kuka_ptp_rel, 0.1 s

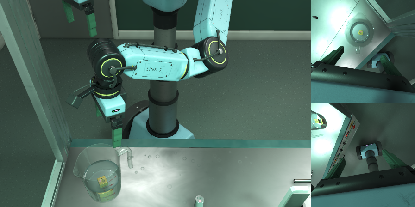R joints 86 3 -68 85 84 -111 80, 419 43 361, 0 0 -100, 0 -100 0, 110. L joints 56 34 -33 75 50 -107 2, 558 332 236, 10 -3 -99, -29 -96 0, 110. Torso joints 429. Camera 809 765 800, -50 -51 -70, -71 70 0

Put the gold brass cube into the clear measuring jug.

END
